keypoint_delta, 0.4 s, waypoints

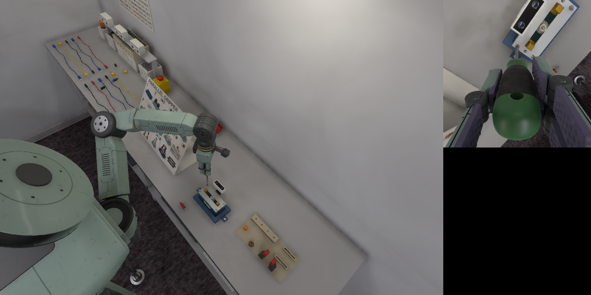R -32 863 536, 0 100 0, -25 0 -97, 30. Base. Camera 1094, 2 81 59, 100 -3 0

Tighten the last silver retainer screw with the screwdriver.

R500500499476500469524500533 B500500500
